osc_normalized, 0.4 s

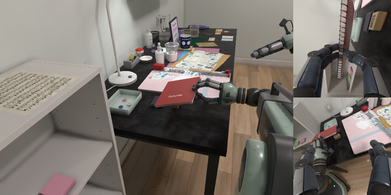R 553 -303 247, 61 62 -50, 54 -78 -32, 126, tips 0 -75 146, 12 74 147, -12 74 147. L 588 -54 138, 72 70 -1, 0 -2 -100, 6, tips 0 10 142, 12 -13 147, -12 -13 147. Camera -8 399 562, 79 -32 -52, -41 -91 -7

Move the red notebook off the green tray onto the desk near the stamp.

[-0.001, -0.002, 0.000, 0.000, 0.000, 0.000, -1.00, 0.000, 0.000, 0.000, 0.000, 0.000, 0.000, 0.000, 0.000, 0.000, -0.290, -0.239, -0.214, -0.163, 0.167, -0.005, 1.00, 0.000, 0.000, 0.000, 0.000, 0.000, 0.000, 0.000, 0.000, 0.000]
